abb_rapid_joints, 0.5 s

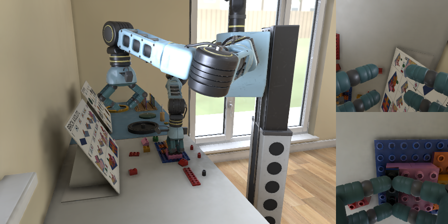R joints 61 16 -106 106 -127 77 -9, 295 12 29, 4 1 -100, 31 -95 0, 0, tips 19 -8 109, 19 8 109, -19 7 108, -19 -7 109. L joints 70 73 -55 113 -89 106 68, 422 336 315, 0 0 -100, 86 50 0, 28, tips 19 22 109, 19 -22 109, -19 -22 109, -19 22 109. Torso joints 712. Base. Camera 211 1041 511, 10 -96 -27, -99 -10 -1
T_ROB_R: MoveAbsJ [61.2,15.9,-105.8,106.3,-126.8,76.8,-9.4], vmax, fine, tool0;
T_ROB_R: g_MoveTo 0.0;
T_ROB_R: Set_thumb [18.6,-7.7,109.3];
T_ROB_R: Set_index [18.6,8.0,108.9];
T_ROB_R: Set_middle [-18.6,6.8,108.4];
T_ROB_R: Set_ring [-18.6,-6.6,109.0];
T_ROB_L: MoveAbsJ [70.1,73.2,-55.4,112.5,-89.4,106.1,67.9], vmax, fine, tool0;
T_ROB_L: g_MoveTo 28.0;
T_ROB_L: Set_thumb [18.5,21.9,108.6];
T_ROB_L: Set_index [18.6,-22.3,108.9];
T_ROB_L: Set_middle [-18.6,-21.9,109.1];
T_ROB_L: Set_ring [-18.6,22.1,109.1];
Set_torso [712.3];
Set_base [0.0,0.0,0.0];

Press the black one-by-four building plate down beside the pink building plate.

T_ROB_R: MoveAbsJ [60.3,15.7,-106.6,104.9,-127.8,75.7,-9.6], vmax, fine, tool0;
T_ROB_R: Set_thumb [18.6,-0.9,102.5];
T_ROB_R: Set_index [18.6,-2.8,99.3];
T_ROB_R: Set_middle [-18.6,-1.3,102.0];
T_ROB_R: Set_ring [-18.6,2.6,101.9];
T_ROB_L: MoveAbsJ [70.1,73.1,-55.5,112.4,-89.4,106.1,67.9], vmax, fine, tool0;
T_ROB_L: g_MoveTo 27.9;
T_ROB_L: Set_index [18.6,-22.3,108.8];
T_ROB_L: Set_middle [-18.6,-22.4,108.9];
T_ROB_L: Set_ring [-18.6,22.1,109.0];
Set_base [0.1,0.0,0.0];
